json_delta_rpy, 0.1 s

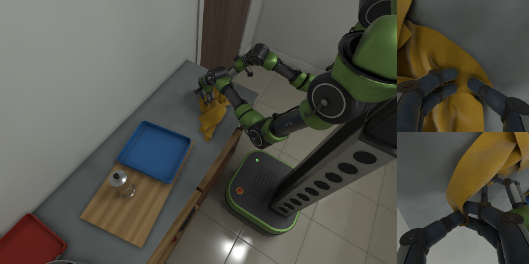R 517 -134 105, 49 42 -77, -32 90 29, 0, tips 0 -5 141, 12 8 144, -12 7 144. L 556 -13 16, -3 1 -100, 96 -29 -3, 12, tips 0 14 144, 12 -16 146, -12 -15 146. Base. Camera 184 694 978, 26 -45 -85, -84 -55 4

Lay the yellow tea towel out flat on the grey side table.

{"left": {"grip": 0.12, "thumb": {"thumb_x": 0.0, "thumb_y": -2.9, "thumb_z": -0.2}, "index": {"index_x": 0.0, "index_y": 1.2, "index_z": -0.3}, "middle": {"middle_x": 0.0, "middle_y": 2.0, "middle_z": -0.1}}}
